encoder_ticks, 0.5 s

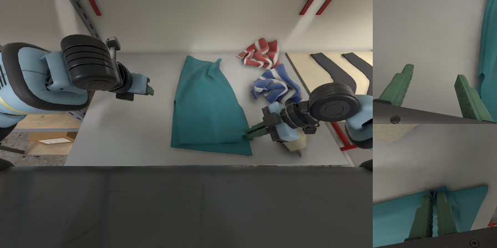R joints 90 74 -70 131 93 -64 -39, 380 -230 778, 0 47 -88, -100 -1 0, 8. L joints 101 43 -66 129 53 -96 -112, 505 156 859, 50 -7 -86, -13 -99 0, 60. Torso joints 310. Base. Head 0 63. Camera 207 0 1190, 46 0 -89, 0 -100 0
3073,2891,1253,3540,3102,1318,1605,8,3201,2535,1296,3513,2655,951,773,60,310,0,0,2048,2049,2764

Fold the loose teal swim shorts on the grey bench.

3067,2900,1252,3554,3097,1324,1610,5,3201,2535,1296,3513,2655,951,773,60,310,0,0,2048,2049,2763
